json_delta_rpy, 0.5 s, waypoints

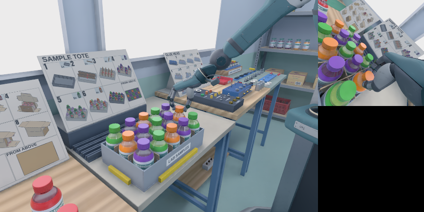R 487 -317 117, 8 -6 -99, 78 -61 10, 28, tips 14 24 125, 21 67 126, 3 67 125. Base. Camera 888 293 412, -42 -83 -37, -90 44 3

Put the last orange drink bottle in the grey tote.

{"arm": {"position": {"x": -0.5, "y": -0.1, "z": -7.4}, "grip": 0.14, "thumb": {"thumb_x": 2.6, "thumb_y": 23.0, "thumb_z": -6.0}, "index": {"index_x": -0.6, "index_y": -15.3, "index_z": -4.9}, "middle": {"middle_x": 0.4, "middle_y": -6.0, "middle_z": -2.0}}}
